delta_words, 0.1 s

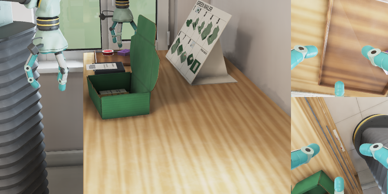R -259 404 1232, 0 100 0, -69 0 72, 74, tips 0 -45 147, 39 23 146, -39 22 147. L -100 474 2006, 0 100 -1, -75 0 66, 80, tips 0 48 146, 42 -24 146, -42 -24 146. Base. Camera 1355, 0 34 94, 100 0 0

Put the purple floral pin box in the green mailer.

R open 1t500500500i500500500m499500500 L right 4 down 8 away 35 ccw 2 open 1t500500500i500500500m500500500 B500500500
